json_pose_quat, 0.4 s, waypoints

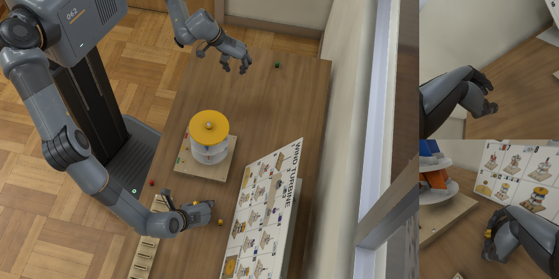R 565 -175 3, -38 37 -85, 80 59 -10, 11, tips 17 26 108, 25 63 109, 6 44 72, -13 40 64. L 435 262 156, 3 2 -100, -89 -46 -3, 30, tips 17 -23 124, 26 -70 125, 6 -70 124, -13 -40 67. Base. Camera 904 -566 1337, -29 40 -87, 84 55 -2
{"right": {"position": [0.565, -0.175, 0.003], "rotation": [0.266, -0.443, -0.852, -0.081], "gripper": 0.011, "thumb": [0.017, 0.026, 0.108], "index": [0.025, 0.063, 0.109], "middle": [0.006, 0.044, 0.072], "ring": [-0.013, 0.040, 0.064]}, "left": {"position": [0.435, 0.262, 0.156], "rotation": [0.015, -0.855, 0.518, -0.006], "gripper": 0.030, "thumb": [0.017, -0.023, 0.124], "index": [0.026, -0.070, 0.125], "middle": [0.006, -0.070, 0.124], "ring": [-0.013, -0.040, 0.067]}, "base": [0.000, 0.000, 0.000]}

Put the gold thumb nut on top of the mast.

{"right": {"position": [0.565, -0.176, 0.008], "rotation": [0.252, -0.444, -0.856, -0.078], "gripper": 0.000, "thumb": [0.017, 0.032, 0.106], "index": [0.024, 0.055, 0.106], "middle": [0.006, 0.044, 0.068], "ring": [-0.013, 0.040, 0.060]}, "left": {"index": [0.025, -0.070, 0.125], "ring": [-0.013, -0.040, 0.066]}, "base": [0.000, 0.000, -0.001]}
